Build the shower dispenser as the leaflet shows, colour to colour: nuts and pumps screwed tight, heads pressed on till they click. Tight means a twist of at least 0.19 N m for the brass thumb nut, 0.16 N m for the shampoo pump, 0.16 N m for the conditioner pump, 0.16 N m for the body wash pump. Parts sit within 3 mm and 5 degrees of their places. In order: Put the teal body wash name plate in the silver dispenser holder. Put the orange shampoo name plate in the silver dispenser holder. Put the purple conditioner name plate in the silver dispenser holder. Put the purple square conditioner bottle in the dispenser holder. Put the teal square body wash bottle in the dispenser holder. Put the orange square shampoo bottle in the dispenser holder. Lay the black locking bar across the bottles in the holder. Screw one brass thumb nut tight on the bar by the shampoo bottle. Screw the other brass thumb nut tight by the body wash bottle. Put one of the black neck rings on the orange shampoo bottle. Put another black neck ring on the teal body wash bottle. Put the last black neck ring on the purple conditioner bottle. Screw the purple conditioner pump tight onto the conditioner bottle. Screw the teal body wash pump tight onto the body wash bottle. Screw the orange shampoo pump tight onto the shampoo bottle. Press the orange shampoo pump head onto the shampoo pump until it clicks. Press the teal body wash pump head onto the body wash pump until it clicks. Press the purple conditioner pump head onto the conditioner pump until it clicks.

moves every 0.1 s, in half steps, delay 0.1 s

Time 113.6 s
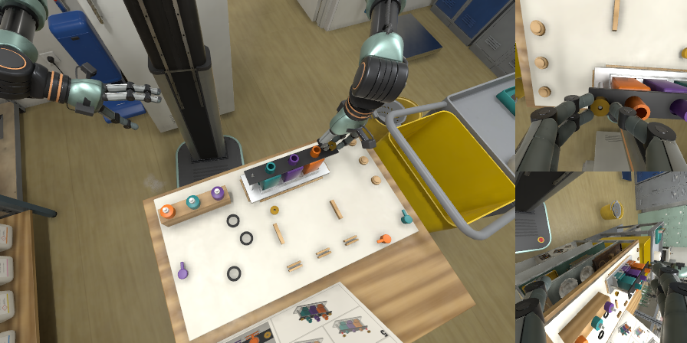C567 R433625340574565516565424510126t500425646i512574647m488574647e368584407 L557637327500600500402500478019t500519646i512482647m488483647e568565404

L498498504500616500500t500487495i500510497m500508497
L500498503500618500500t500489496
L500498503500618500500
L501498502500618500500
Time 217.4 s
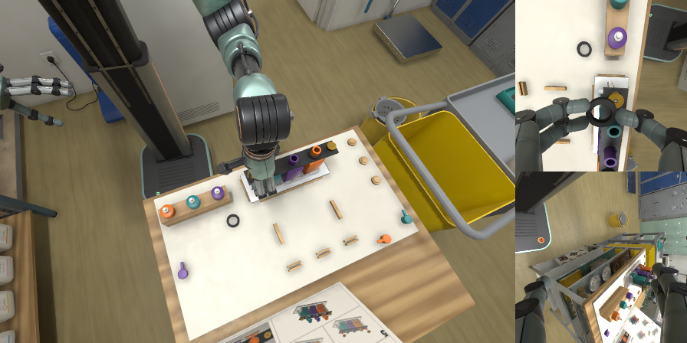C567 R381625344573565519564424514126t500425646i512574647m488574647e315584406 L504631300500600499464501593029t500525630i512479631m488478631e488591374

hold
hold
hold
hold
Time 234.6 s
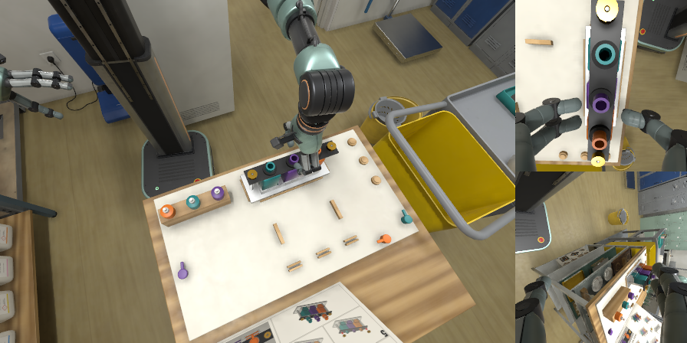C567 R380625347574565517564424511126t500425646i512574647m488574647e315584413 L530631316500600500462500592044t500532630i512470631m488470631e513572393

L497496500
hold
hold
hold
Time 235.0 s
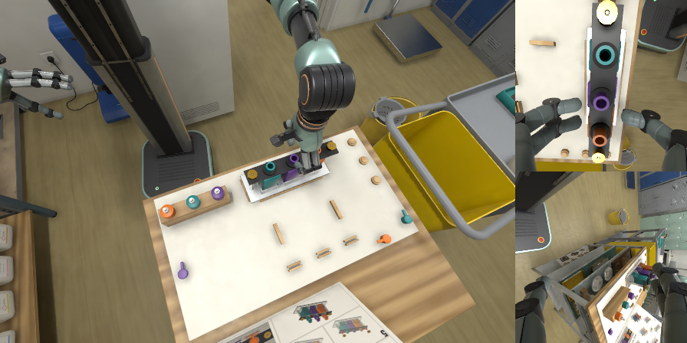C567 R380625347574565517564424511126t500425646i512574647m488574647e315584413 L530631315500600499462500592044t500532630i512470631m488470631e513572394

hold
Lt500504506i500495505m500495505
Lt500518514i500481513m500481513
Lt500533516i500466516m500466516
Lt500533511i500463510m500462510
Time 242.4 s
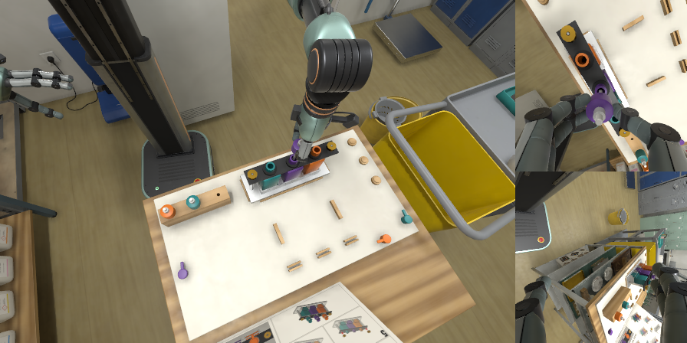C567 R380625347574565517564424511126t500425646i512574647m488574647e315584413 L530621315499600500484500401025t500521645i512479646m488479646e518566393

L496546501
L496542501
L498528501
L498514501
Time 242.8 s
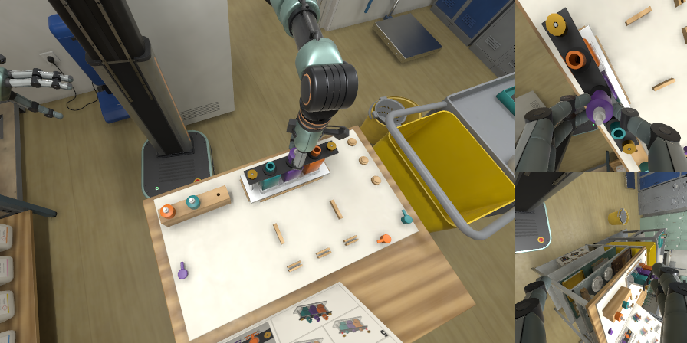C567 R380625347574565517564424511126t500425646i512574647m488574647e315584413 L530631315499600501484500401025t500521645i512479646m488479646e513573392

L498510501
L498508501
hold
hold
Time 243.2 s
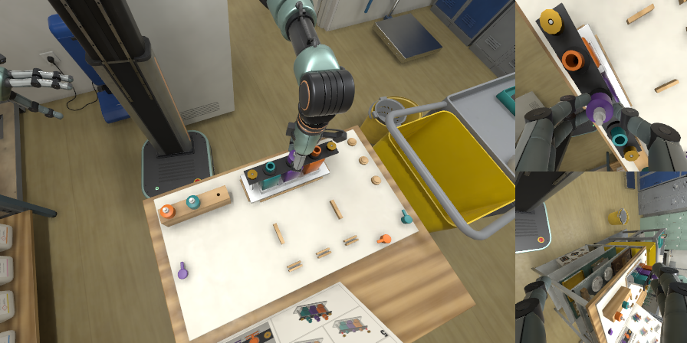C567 R380625347574565517564424511126t500425646i512574647m488574647e315584413 L530633315499600500484500401025t500521645i512479646m488479646e512574392

L497500503500546500500
L497500503499592498500
L494500502497610500500
L494500502500610500500
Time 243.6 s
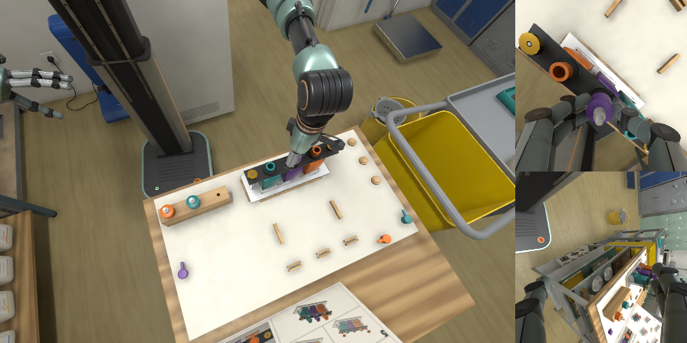C567 R380625347574565517564424511126t500425646i512574647m488574647e315584413 L530633316500600500437500423025t500521645i512479646m488479646e512574393

L497500503500612500500
L497500503500612500500
L495500504500610500500
L495500504500612500500
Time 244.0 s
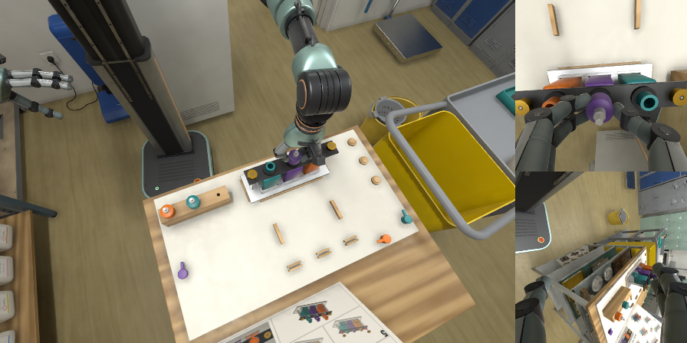C567 R380625347574565517564424511126t500425646i512574647m488574647e315584413 L530633316500600500401500484025t500521645i512479646m488479646e512574393

L498500504501610502500
L498500504501612502500
L498500504500614500500
L498500504500612500500
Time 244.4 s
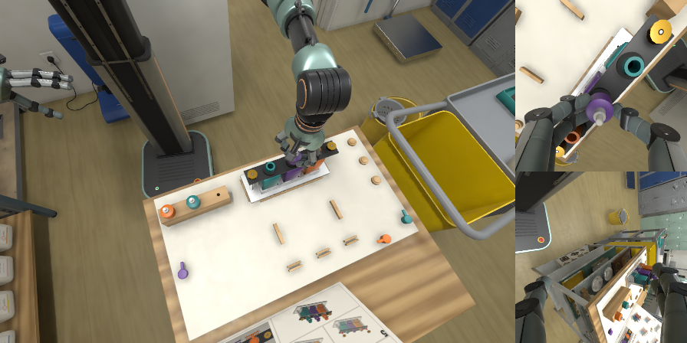C567 R380625347574565517564424511126t500425646i512574647m488574647e315584413 L530633316500600500428500569025t500521645i512479646m488479646e512573394

L498500504500612500500
L498500504501610502500
L500500503501612502500
L500500503500612500500
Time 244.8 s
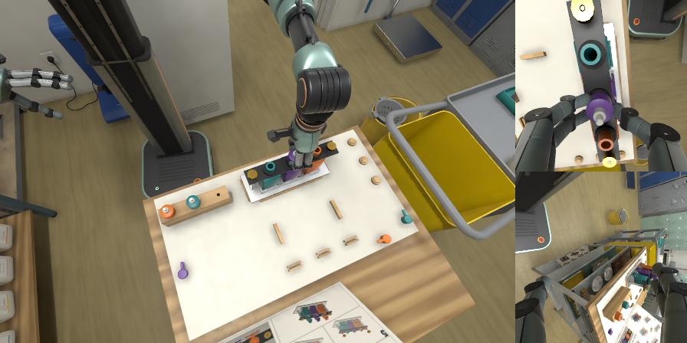C567 R380625347574565517564424511126t500425646i512574647m488574647e315584413 L530634317500600500502500600025t500521645i512479646m488479646e512573394

L500500503500612500500
L501500502500612500500
L501500502500612500500
L500500500502610499500
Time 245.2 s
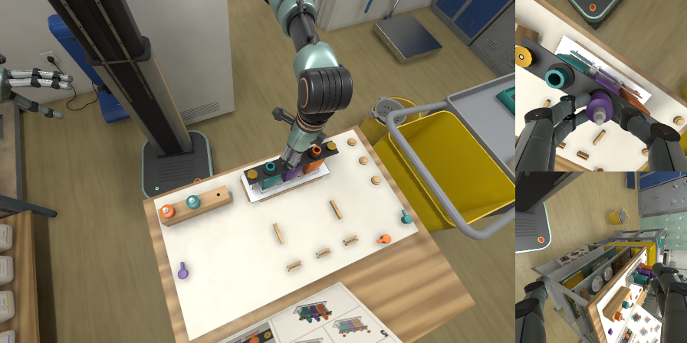C567 R380625347574565517564424511126t500425646i512574647m488574647e315584413 L531634316500600500575500567025t500521645i512479646m488479646e513573394

L500500500502612499500
L502500499500614500500
L502500499500612500500
L499500498500610500500
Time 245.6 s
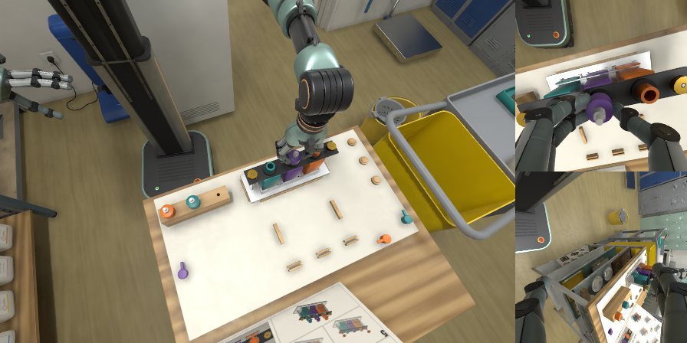C567 R380625347574565517564424511126t500425646i512574647m488574647e315584413 L531634316500600500599500490025t500521645i512479646m488479646e512573393

L499500498500610500500
L499500498499610498500
L497500500499614498500
L497500500500604500500
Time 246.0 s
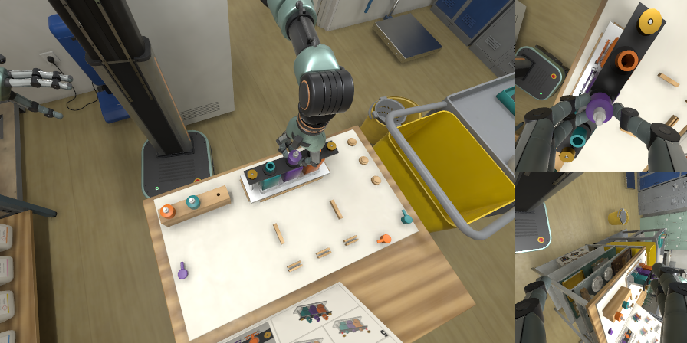C567 R380625347574565517564424511126t500425646i512574647m488574647e315584413 L531634316500600500560500420025t500521645i512479646m488479646e512574393

L499498498500566500500
L500498500500524500500
hold
hold
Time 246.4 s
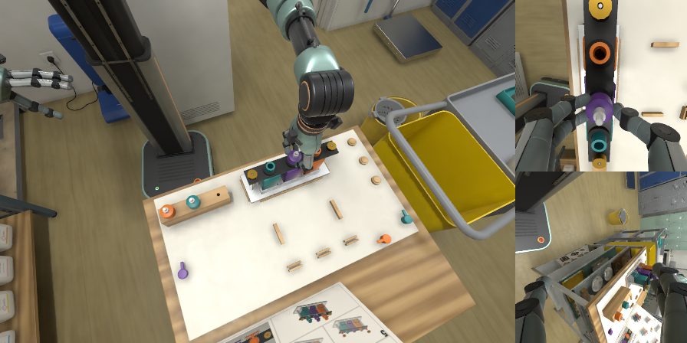C567 R380625347574565517564424511126t500425646i512574647m488574647e315584413 L531634315499600500534500406025t500521645i512479646m488479646e512574392

Lt500490496i500509497m500509497
Lt500496499i500503499m500503499
Lt500501500i500499500m500499500
L498500501499492498500t500502500i500498500m500498500
L497500503499452498500t500503500i500497500m500497500
L498498504500410500500
L498498504500390500500
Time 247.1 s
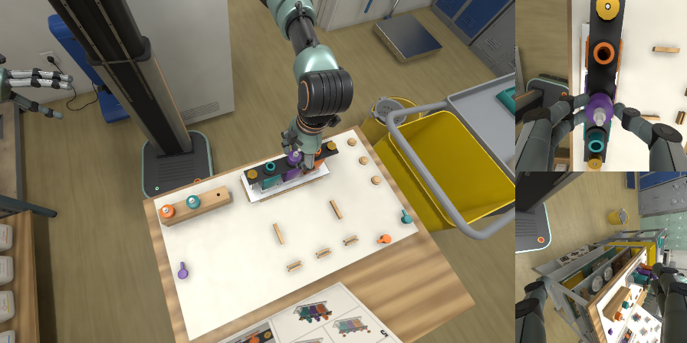C567 R380625347574565517564424511126t500425646i512574647m488574647e315584413 L531634316500600500556500417031t500524645i512477646m488476646e512574393

L497498503500388500500t500501500
L497498503500386500500t500501500i500499500m500499500
L498496501500386500500t500501500
L498498501500384500500t500501500
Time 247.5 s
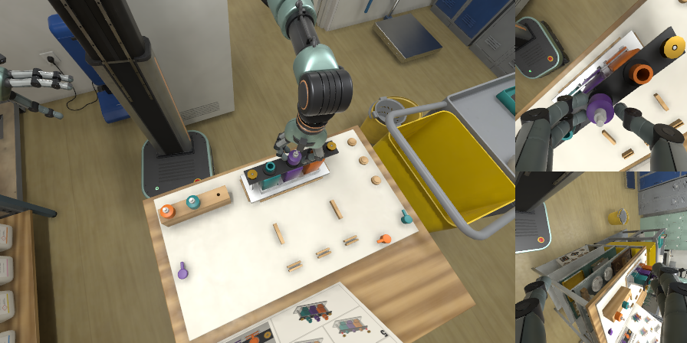C567 R380625347574565517564424511126t500425646i512574647m488574647e315584413 L531634316500600500599500485033t500526645i512475646m488475646e512574393

L497498503500384500500
L497498503500388500500
L497496503500386500500
L497498503500384500500
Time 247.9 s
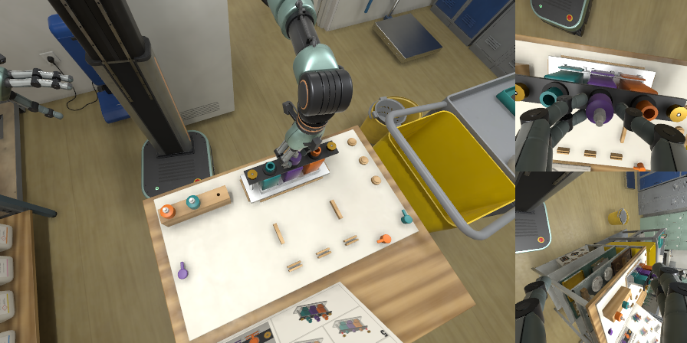C567 R380625347574565517564424511126t500425646i512574647m488574647e315584413 L531634316500600500583500556034t500526645i512475646m488475646e512574394

L496498501500386500500
L496498501500386500500
L496498501500386500500
L497498503500386500500
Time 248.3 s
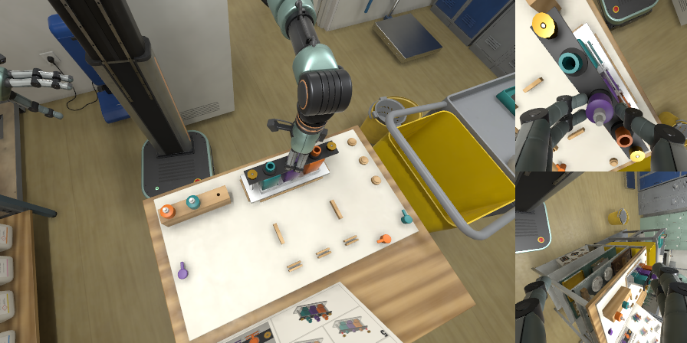C567 R380625347574565517564424511126t500425646i512574647m488574647e315584413 L530634316500600500502500600035t500526645i512475646m488475646e512574394

L498498501500388500500
L497496500500386500500
L497498500500384500500
L497498500500384500500
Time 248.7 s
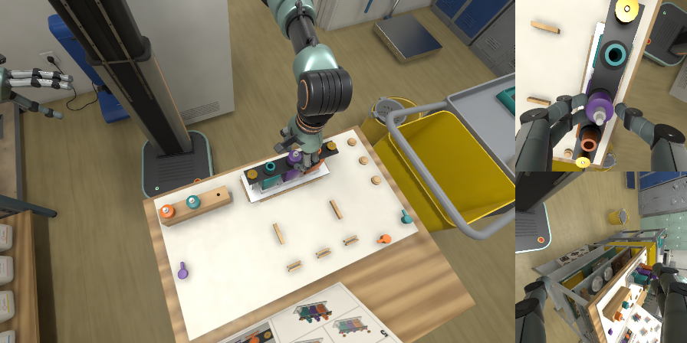C567 R380625347574565517564424511126t500425646i512574647m488574647e315584413 L530634316500600500435500576035t500526645i512475646m488475646e512574393

L497498500502388499500
L497496500502384499500
L497498500500384500500
L498498501499388498500
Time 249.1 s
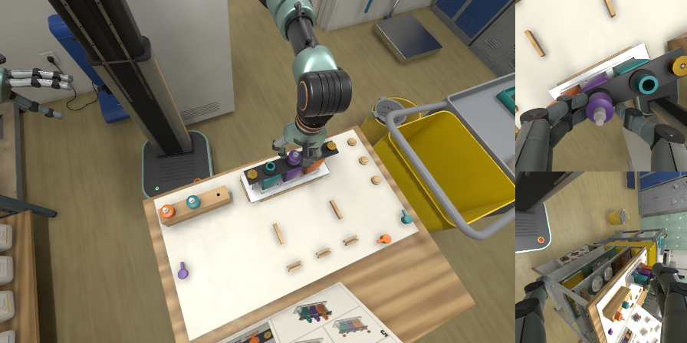C567 R380625347574565517564424511126t500425646i512574647m488574647e315584413 L530634316500600501400500491035t500526645i512475646m488475646e511574393

L498498501499386498500
L498496501500384500500
L500498500500386500500
L500498500500388500500
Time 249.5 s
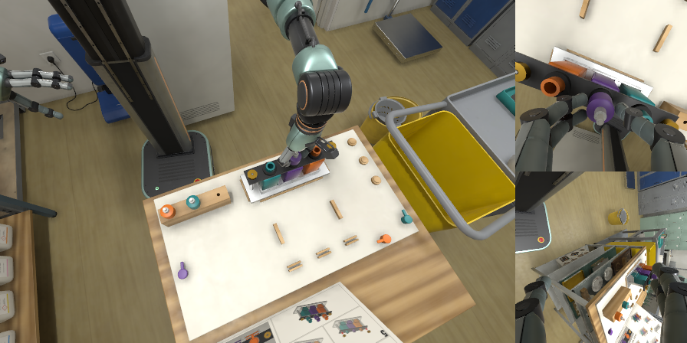C567 R380625347574565517564424511126t500425646i512574647m488574647e315584413 L530634316499600500440500420035t500526645i512475646m488475646e512574393

L498498501500392500500
L498498501500434500500
L498498501500474500500
hold
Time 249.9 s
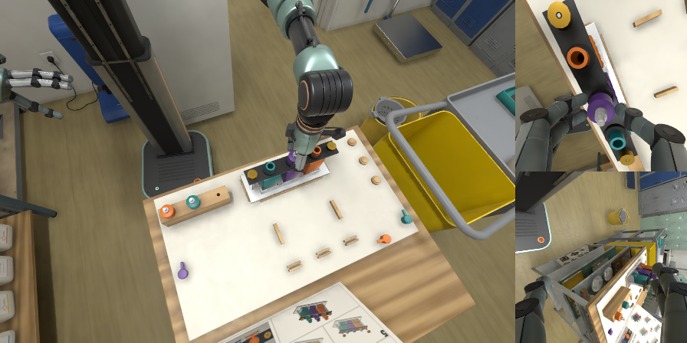C567 R380625347574565517564424511126t500425646i512574647m488574647e315584413 L530634316499600500496500400035t500526645i512475646m488475646e512574393

hold
L497496500t500496500i500503500m500503500
L497496500500500497500i500504500m500504500
Lt500496500
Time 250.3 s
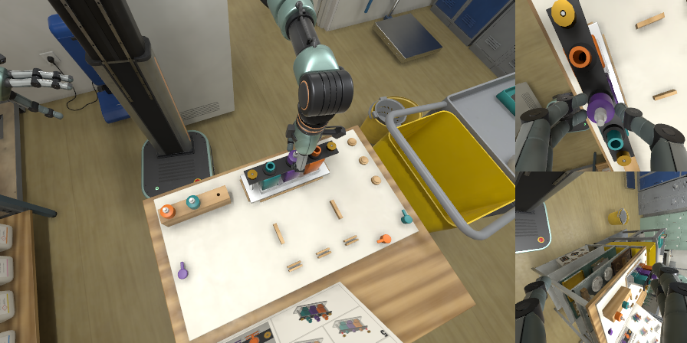C567 R380625347574565517564424511126t500425646i512574647m488574647e315584413 L530634316500600500498500400030t500524645i512477646m488477646e512574393

L496498501500506500500t500496500i500504500m500504500
L496498501500546500500t500501500i500504500m500499500
L497498503500588500500t500497499i500502500m500502500
L497498503500608500500t500491497i500506498m500506498
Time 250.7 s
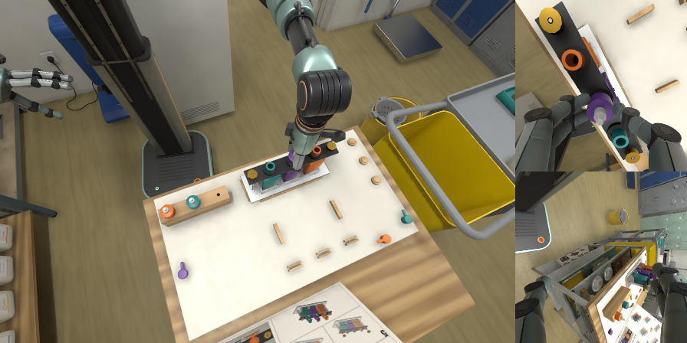C567 R380625347574565517564424511126t500425646i512574647m488574647e315584413 L530634316500600500466500406029t500524646i512478647m488477646e511574393

L496498501500614500500t500484495i500510497m500511497
L496498501500616500500t500484494i500511496m500511496
L497498503500614500500i500512496m500512496
L497498503500616500500t500485495i500513496
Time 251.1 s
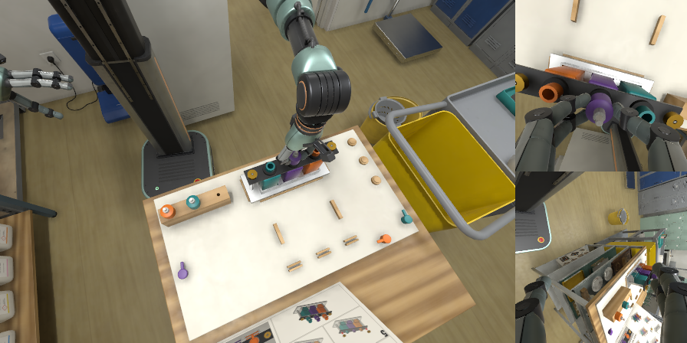C567 R380625347574565517564424511126t500425646i512574647m488574647e315584413 L530634316500600500407500463024t500521645i512479646m488479646e511574393

L497496503500614500500
L498496501500614500500
L500498503500614500500
L500498503498616501500
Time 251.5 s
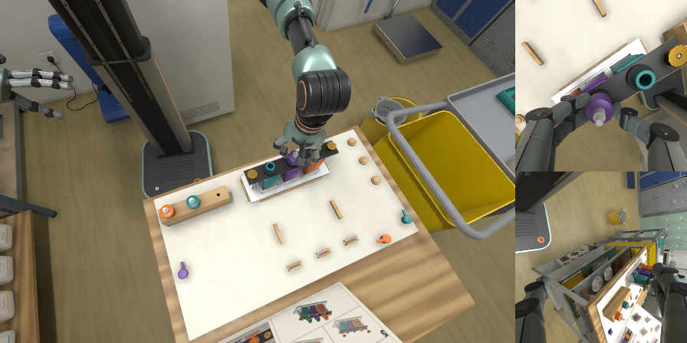C567 R380625347574565517564424511126t500425646i512574647m488574647e315584413 L530634316500600500406500535024t500521645i512479646m488479646e511574393

L500498503500614500500
L498498501500614500500
L498498501500614500500
L498498501500612500500
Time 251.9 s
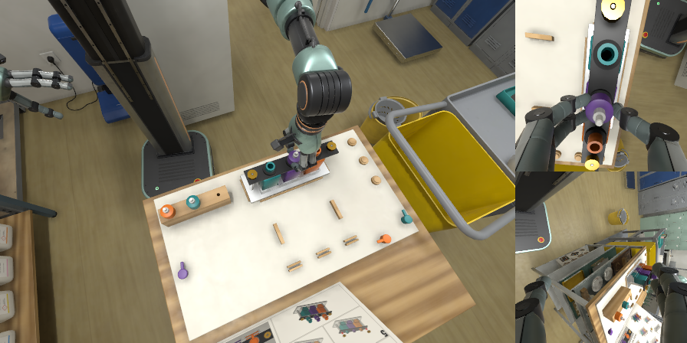C567 R380625347574565517564424511126t500425646i512574647m488574647e315584413 L530634316500600500465500594024t500521645i512479646m488479646e512574393

L498498501500614500500
L498498501500616500500
L498498501500616500500
L498498501500614500500
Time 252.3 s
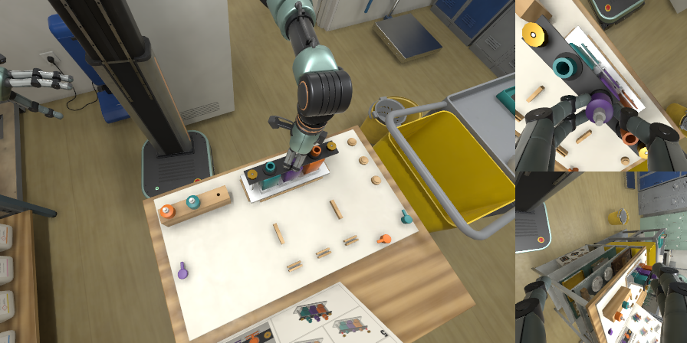C567 R380625347574565517564424511126t500425646i512574647m488574647e315584413 L530634316500600500546500589024t500521645i512479646m488479646e512574393

L499496498500616500500
L499498498500612500500
L497498500500614500500
L497498500500616500500
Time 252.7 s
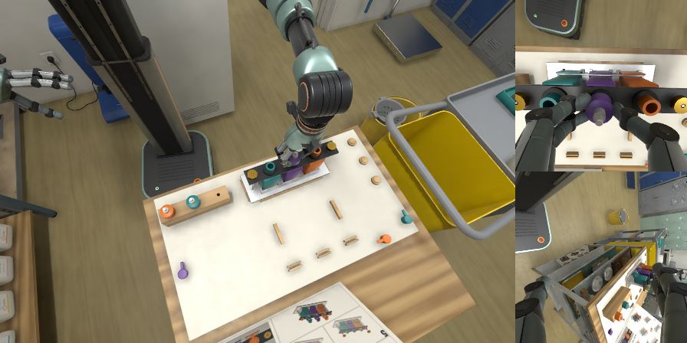C567 R380625347574565517564424511126t500425646i512574647m488574647e315584413 L531635316500600501599500515024t500521645i512479646m488479646e511574393

L497498500500616500500
L497498500500614500500
L496498501500616500500
L496498501500614500500
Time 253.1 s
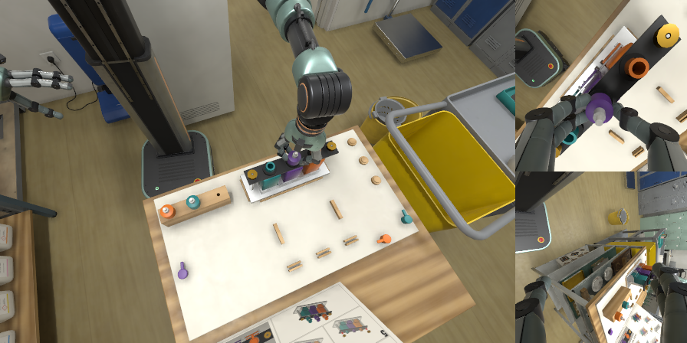C567 R380625347574565517564424511126t500425646i512574647m488574647e315584413 L530635316500600500576500435024t500521645i512479646m488479646e511575393

L496498501500606500500
L497498503500570500500
hold
L498496501
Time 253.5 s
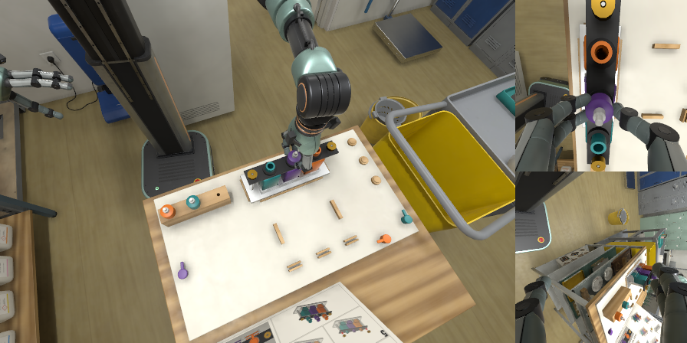C567 R380625347574565517564424511126t500425646i512574647m488574647e315584413 L530635316501600500535500406024t500521645i512479646m488479646e511575393

L498496501500500500500
hold
Lt500489496i500510497m500509498
Lt500496499i500503499m500503499
Lt500501500i500499500m500499500
Lt500502500i500498500m500498500
L496498501500490500500t500503500i500497500m500497500
L498498501500452500500i500497500m500497500
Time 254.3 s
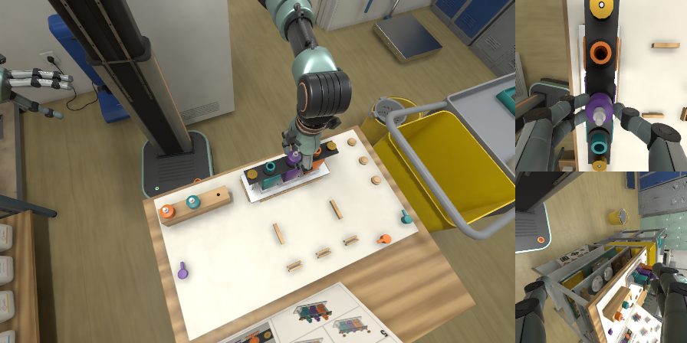C567 R380625347574565517564424511126t500425646i512574647m488574647e315584413 L530635316500600500537500407029t500523645i512477646m488477646e511574393

L498498501500412500500t500502500
L498498501500390500500m500500499
L497498503500386500500t500501500m500501500
L498498504500388500500t500501500m500499500
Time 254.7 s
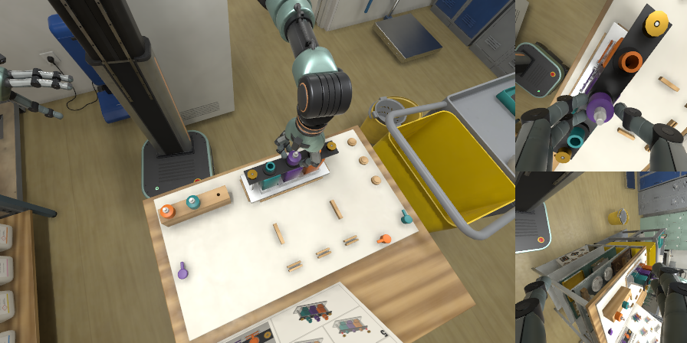C567 R380625347574565517564424511126t500425646i512574647m488574647e315584413 L530635316500600500590500456033t500525645i512475647m488476646e511574393

L498496504500386500500t500501500m500499501
L498496501500386500500t500501500
L498498501500388500500
L497498503500386500500
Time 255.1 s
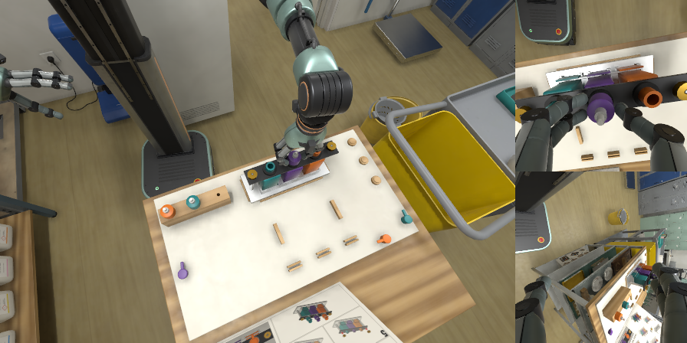C567 R380625347574565517564424511126t500425646i512574647m488574647e315584413 L530635316499600500593500537034t500526645i512475647m488475647e511574393

L497498503502384499500
L498498501502388499500
L497498503500386500500
L497496503499388498500
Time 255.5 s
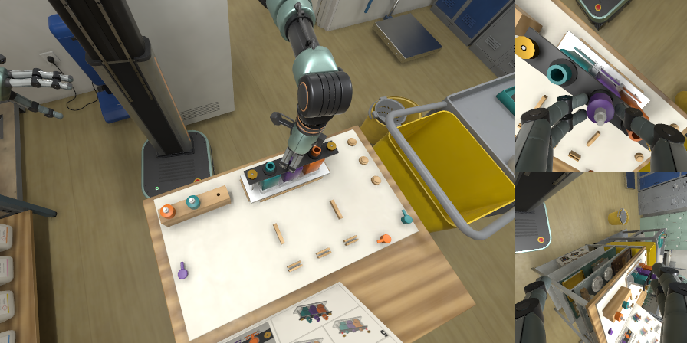C567 R380625347574565517564424511126t500425646i512574647m488574647e315584413 L530635316500600501543500590035t500526645i512475647m488475647e511574393

L497496503500386500500
L496498501500386500500
L497498500500388500500
L497498500500386500500
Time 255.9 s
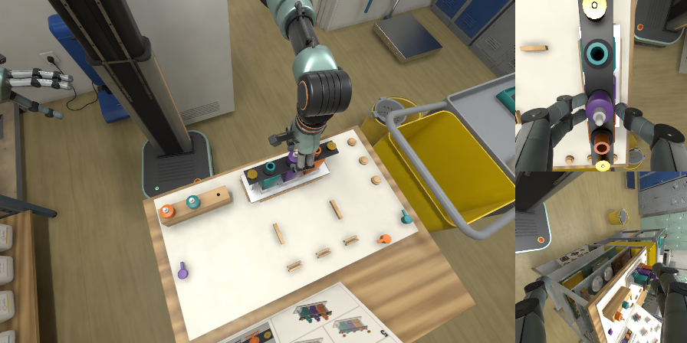C567 R380625347574565517564424511126t500425646i512574647m488574647e315584413 L530635316500600500461500592035t500526645i512475647m488475647e512574393

L497498500500386500500
L497498500500386500500
L497498500499386498500
L497496500499386498500
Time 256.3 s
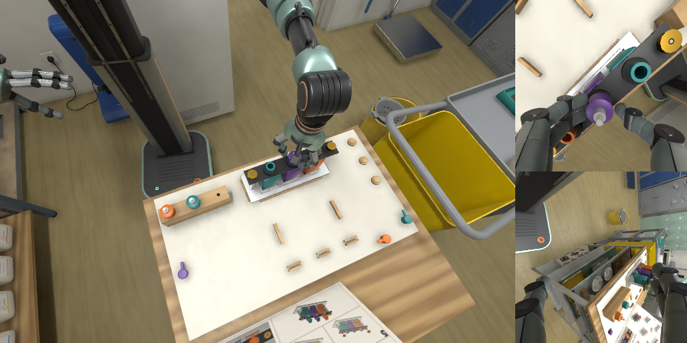C567 R380625347574565517564424511126t500425646i512574647m488574647e315584413 L530635316499600500405499532035t500526645i512475647m488475647e511574393

L498496501500386500500
L498498501500384500500
L497498500500386500500
L497498500500384500500
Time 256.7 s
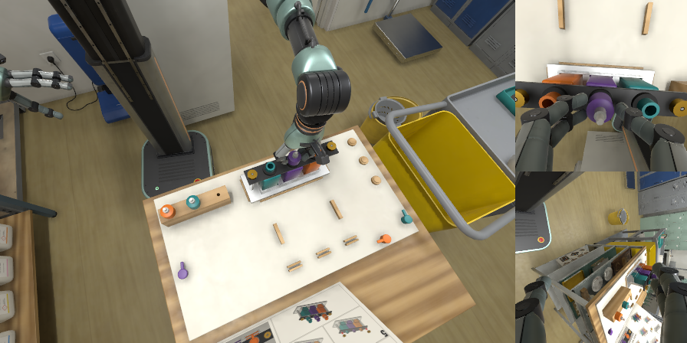C567 R380625347574565517564424511126t500425646i512574647m488574647e315584413 L530635316500600499419500442035t500526645i512475647m488475647e511574393

L500498500500386500500
L500498500500388500500
L498498501500394500500
L498498501500432500500
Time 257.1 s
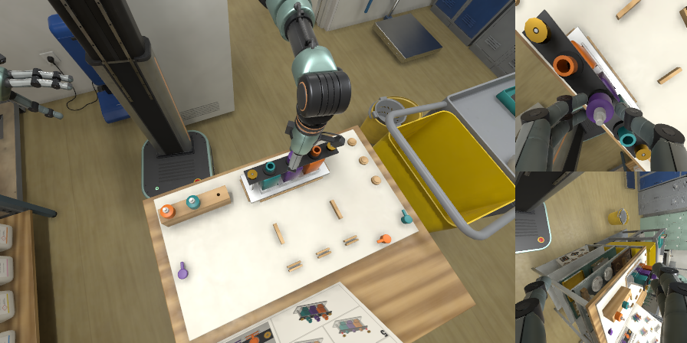C567 R380625347574565517564424511126t500425646i512574647m488574647e315584413 L530635316500600500487500401035t500526645i512475647m488475647e511574393

L498498501500474500500
hold
hold
Lt500496500i500504500m500504500
L497496503502500499500t500495500i500505500m500505500
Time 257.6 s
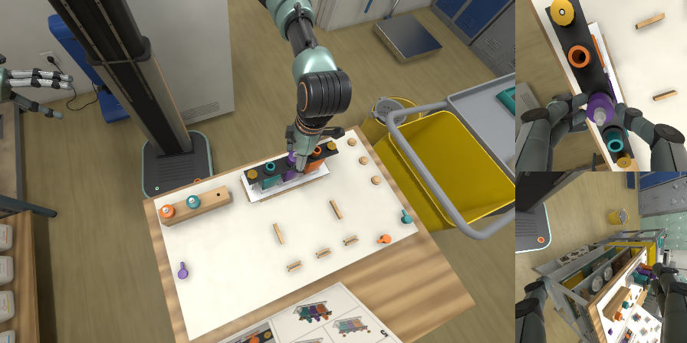C567 R380625347574565517564424511126t500425646i512574647m488574647e315584413 L530635316500600500499500400034t500526645i512475647m488475647e511574393

Lt500495500m500505500
L496498501500506500500t500498500i500505500m500505500
L496498501500546500500t500497499i500502499m500502499
L496498501500590500500t500491497i500506498m500506498
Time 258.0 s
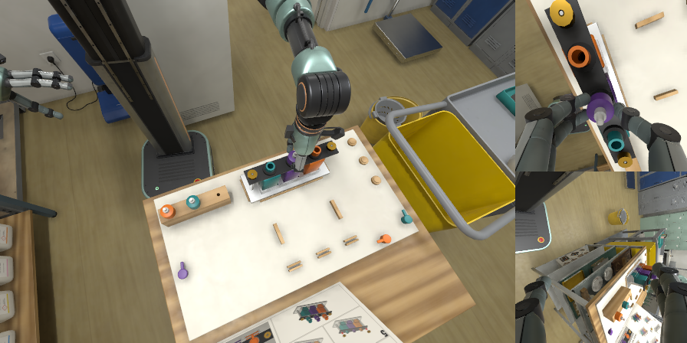C567 R380625347574565517564424511126t500425646i512574647m488574647e315584413 L530635316500600500485500401027t500523646i512479647m488479647e511575393

L497498503500610500500t500485494i500511496m500510496
L497498503500616500500t500483494i500513496m500511496
L497498503500616500500m500511496
L497498503500614500500i500513496
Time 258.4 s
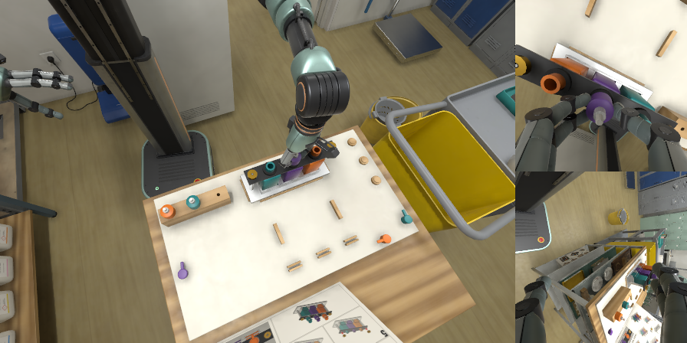C567 R380625347574565517564424511126t500425646i512574647m488574647e315584413 L530635316500600500417500444024t500521645i512479646m488480646e511575393

L497498503500614500500
L498496501500616500500
L498496501500614500500
L498498501500614500500
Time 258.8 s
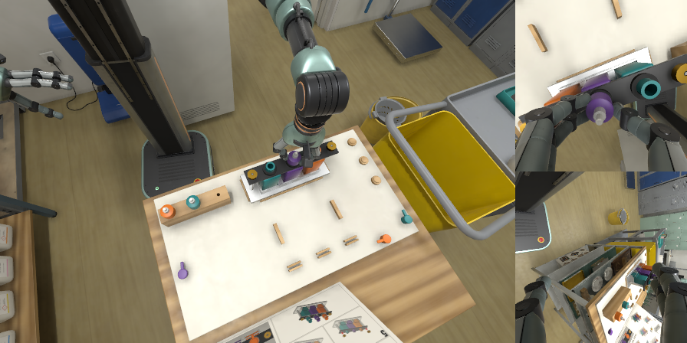C567 R380625347574565517564424511126t500425646i512574647m488574647e315584413 L530635316500600500403500525024t500521645i512479646m488480646e511574393

L497498503500614500500
L497498503500614500500
L498498501500614500500
L498498501500616500500
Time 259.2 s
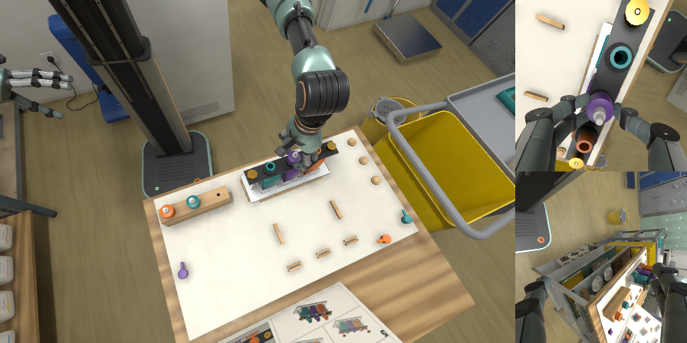C567 R380625347574565517564424511126t500425646i512574647m488574647e315584413 L530635316500600500454500589024t500521645i512479646m488480646e511574394

L498498501500616500500
L498498501500616500500
L498498501500616500500
L498498501500612500500
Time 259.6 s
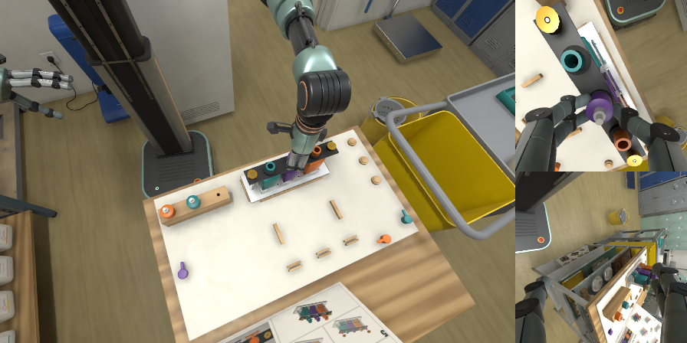C567 R380625347574565517564424511126t500425646i512574647m488574647e315584413 L530635316500600499536501593024t500521645i512479646m488480646e512574394

L497498500500616500500
L497498500502614499500
L497498500500612500500
L498498501500612500500
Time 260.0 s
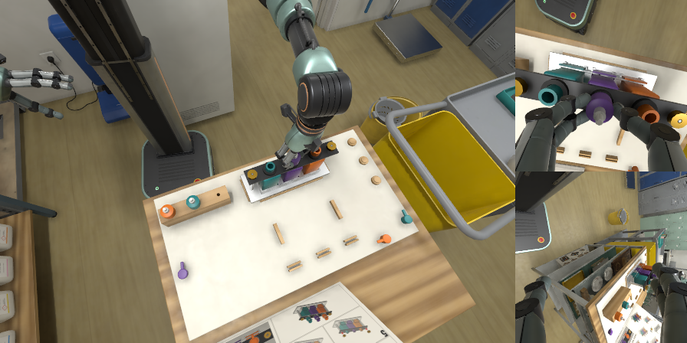C567 R380625347574565517564424511126t500425646i512574647m488574647e315584413 L530635316500600500590500544024t500521645i512479646m488480646e511574393

L498498501500614500500
L496498501500614500500
L496498501500614500500
L497498500500616500500
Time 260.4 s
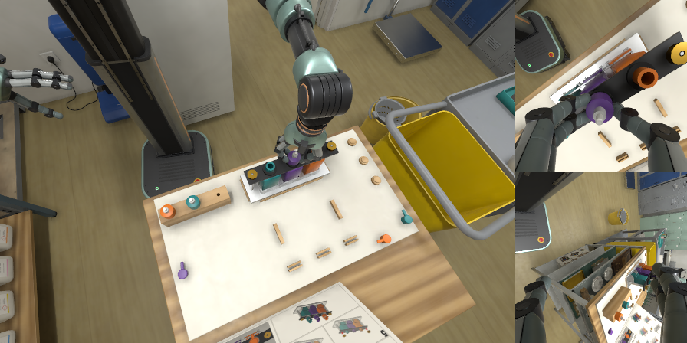C567 R380625347574565517564424511126t500425646i512574647m488574647e315584413 L530635316500600500593501462024t500521645i512479646m488480646e511575393

L497498500500614500500
L496498501499606498500
L496496501499568498500
L497496503500526500500
